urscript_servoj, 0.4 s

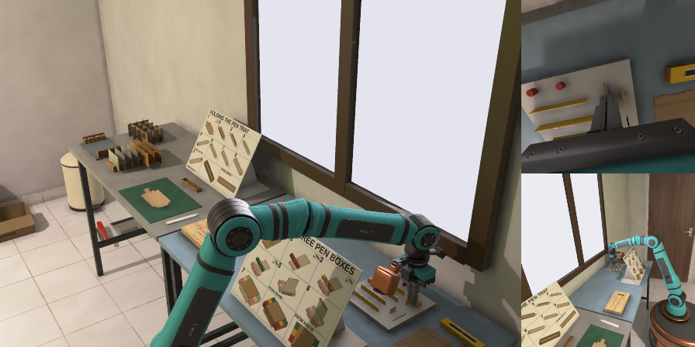R joints 3 20 87 0 73 162, 849 -47 39, 0 0 -100, 25 -97 0, 1. Base. Camera -23 -1205 1115, 29 85 -43, 94 -34 -2
servoj([0.0597, 0.3522, 1.5108, -0.0003, 1.2761, 2.8268])
rq_move(253)
set_base([0.000, 0.000, 0.0000])

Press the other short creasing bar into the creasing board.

servoj([-0.0040, 0.3012, 1.4778, -0.0002, 1.3616, 2.6887])
rq_move(254)
set_base([0.000, 0.000, 0.0002])
